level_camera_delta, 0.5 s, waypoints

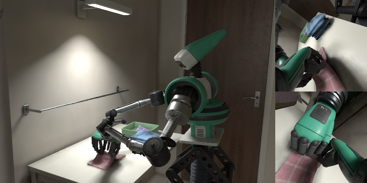R -193 545 1301, -2 100 -2, -50 -3 -87, 0, tips 15 36 125, 21 49 125, 5 50 125, -13 47 122, -27 49 109. L -127 546 1264, -17 98 13, -50 2 -86, 1, tips 16 -43 123, 21 -63 125, 4 -53 127, -12 -53 121, -27 -55 109. Base. Camera 1414, 0 15 99, 100 -1 0

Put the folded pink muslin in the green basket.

R494381522500497500500t502518494i499490496m500495498r500500500l500501500 L494381523501496499499t500494498i500502500m501506497r500500500l500500500 B500500500
